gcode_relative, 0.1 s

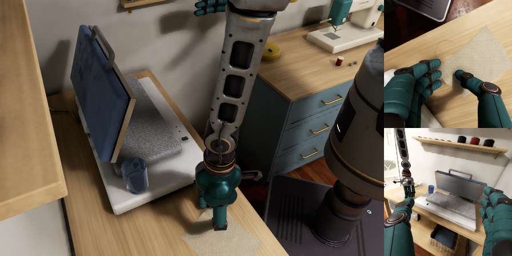R 684 -271 1153, 43 90 -7, 89 -41 20, 202, tips 0 -119 232, 37 116 235, 0 116 235, -37 116 235. L 520 394 809, -1 1 -100, -38 93 1, 39, tips 0 36 232, 37 -32 235, 0 -32 234, -37 -32 235. Camera 441 861 1625, 23 -69 -69, -95 -31 -1

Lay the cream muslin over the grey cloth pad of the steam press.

T2 G91 G1 X3.8 Y-1.8 Z-1.0 A0.2 B-0.3 C2.8 S40.7
T2 M100 (middle) 0.0 -1.8 1.3
